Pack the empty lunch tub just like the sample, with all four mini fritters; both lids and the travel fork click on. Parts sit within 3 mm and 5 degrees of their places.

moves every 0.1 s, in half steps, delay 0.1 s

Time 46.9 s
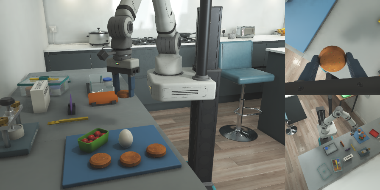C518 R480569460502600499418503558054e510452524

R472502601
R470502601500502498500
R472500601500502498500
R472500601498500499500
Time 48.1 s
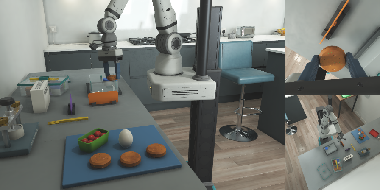C518 R462570523508600494420510559054e508440557

R470502601
R470502599501500498500
R473500588501500498500
R476500573
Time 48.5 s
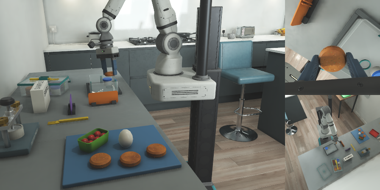C518 R457571544509599493420511559054e507439564

R482500555500500500500
R487500540
R492500520
R497500507
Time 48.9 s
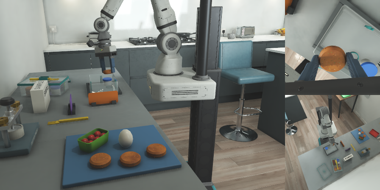C518 R453571555510599493420512559054e505440568

hold
hold
R500506500
R502514500500500498500
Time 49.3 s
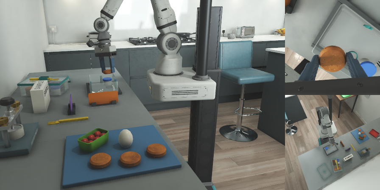C518 R453571555509599493420512559054e505440568

R501524498
R501532498500500498500
R504538499500500498500
R504540499
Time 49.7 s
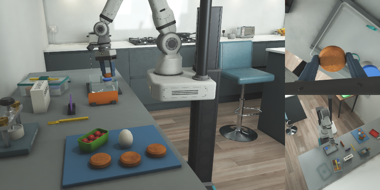C518 R454577555511599493420513559054e500441568

R502542500498500499500
R501542498
R501540498500498498500
R502534500500498498500
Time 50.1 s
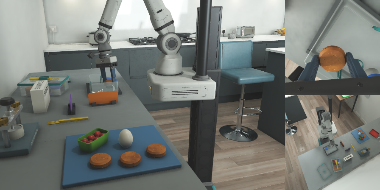C518 R454585554512599492420515558054e491445566

R502526500
R502518500
R502510500
hold
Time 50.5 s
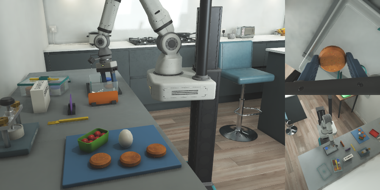C518 R454591554513599492420515558054e485448565

hold
hold
R500500500
R500502500
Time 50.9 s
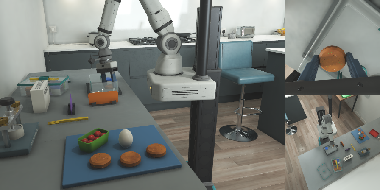C518 R454591554513599492420515558054e485448565

R500504500500500498500
R500506498
R500508498
R500508498
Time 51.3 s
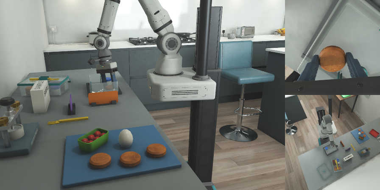C518 R454592554514599492420516558054e484449565

R500508500
R500506500
R500506500
R500506500
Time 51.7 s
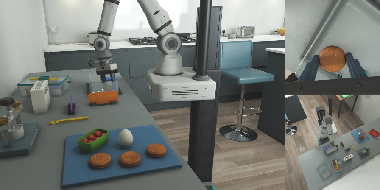C518 R454594554514599492420516558054e482450565

hold
R500500500
hold
hold
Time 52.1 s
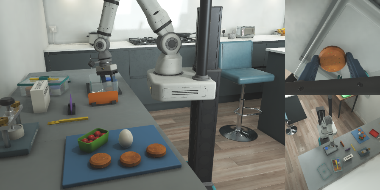C518 R454594554514599492420516558054e481450565

hold
hold
hold
R500500500500500500505
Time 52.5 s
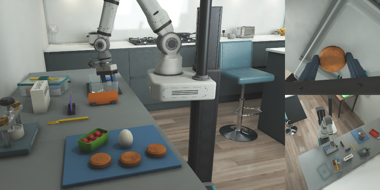C518 R454594554514599492420516558054e481450565

R500500500500500500504
hold
hold
hold
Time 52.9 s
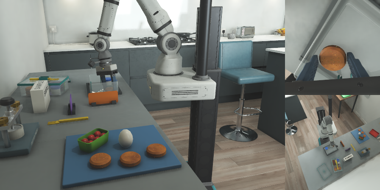C518 R454594554514599492420516558058e481450565

hold
R502500500500500500497
R504500499
R503498497500500500497
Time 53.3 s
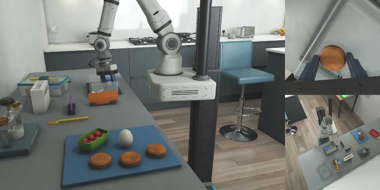C518 R454594554514599492420516558056e481450565

hold
R500500500
hold
hold
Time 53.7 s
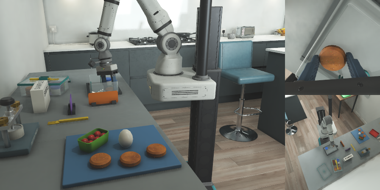C518 R455594553514599492420516558055e481450564

hold
R500490500
R499480502
R494470508
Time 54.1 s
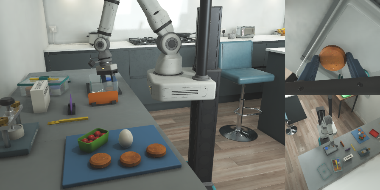C518 R455593554514599492420516558055e482450565

R491470512502500500500
R480480521508502500500
R476494530515502501500
R471504535518502500500
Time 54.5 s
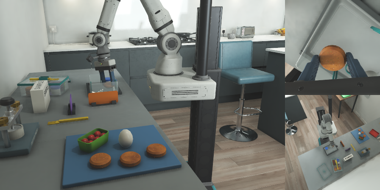C518 R452588557513599495420514559055e486447566

R472506537520502499500
R472506537520502499500
R472504537518502500500
R474506539518502500500
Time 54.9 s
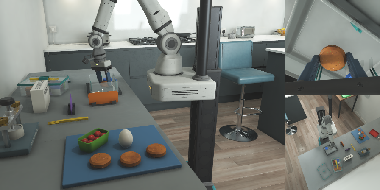C518 R446589565514599508421506561055e482449566

R474510539516502500500
R482516537510500500500
R488520536
R493518530
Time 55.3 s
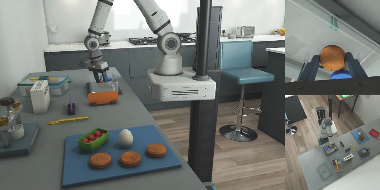C518 R441592572514597517422501562055e477452567

R497514521500500502496
R498510511500500502508
hold
hold
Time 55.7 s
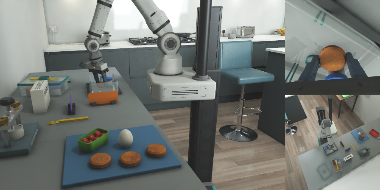C518 R440594576514598517422500562054e475454569

hold
hold
hold
R499500494
